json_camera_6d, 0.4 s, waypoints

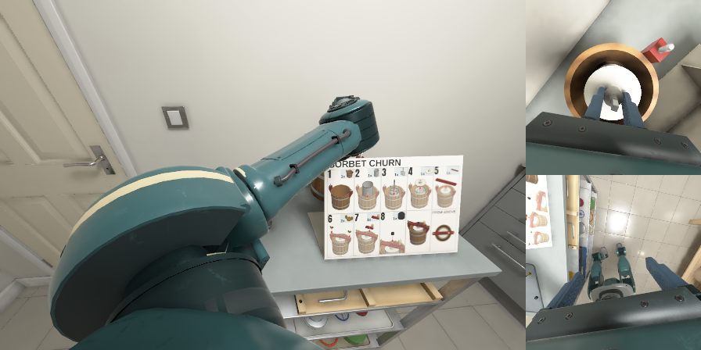R 320 133 47, 0 82 57, 47 50 -73, 110. L 294 -64 697, 17 75 65, 57 46 -68, 31. Base. Head 62 35. Camera 512, 0 -82 -57
{"right": {"position": [0.320, 0.133, 0.047], "rotation": [0.884, -0.265, 0.385, 0.467, 0.503, -0.727], "gripper": 0.110}, "left": {"position": [0.294, -0.064, 0.697], "rotation": [0.806, -0.479, 0.347, 0.568, 0.462, -0.681], "gripper": 0.031}, "base": [0.000, 0.000, 0.000], "head": [1.084, 0.602]}

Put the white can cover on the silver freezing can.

{"right": {"position": [0.320, 0.133, 0.047], "rotation": [0.884, -0.265, 0.385, 0.468, 0.503, -0.727], "gripper": 0.110}, "left": {"position": [0.294, -0.064, 0.697], "rotation": [0.807, -0.474, 0.353, 0.570, 0.466, -0.677], "gripper": 0.050}, "base": [-0.001, 0.000, 0.000], "head": [1.083, 0.602]}
